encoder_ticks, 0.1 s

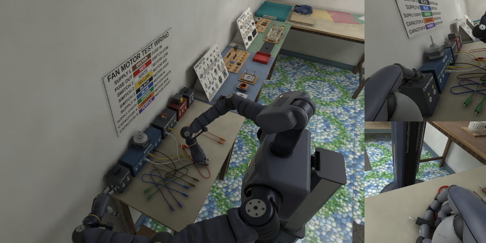R joints 63 45 -97 87 -68 83 96, 350 -226 1, -33 -25 -91, -60 80 0, 0, tips 18 35 106, 19 56 107, 7 45 65, -10 42 58, -22 41 53. L joints 64 32 -56 28 132 -85 -75, 638 244 152, -16 -58 -80, -44 76 -47, 96, tips 15 12 123, 21 -106 124, 4 -106 125, -13 -107 122, -28 -104 102. Torso joints 732. Camera 187 613 1166, 25 -66 -70, -93 -37 1
2764,2555,943,3033,1271,2988,3146,0,18,35,106,19,56,107,7,45,65,-10,42,58,-22,41,53,2781,2409,1409,2372,3554,1079,1194,96,15,12,123,21,-106,124,4,-106,125,-13,-107,122,-28,-104,102,732

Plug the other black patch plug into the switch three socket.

2772,2559,946,3043,1275,2995,3154,0,20,49,99,22,42,99,7,46,63,-10,43,56,-22,41,51,2781,2408,1409,2371,3553,1078,1194,96,15,12,123,21,-106,124,4,-106,125,-13,-107,122,-28,-104,102,732
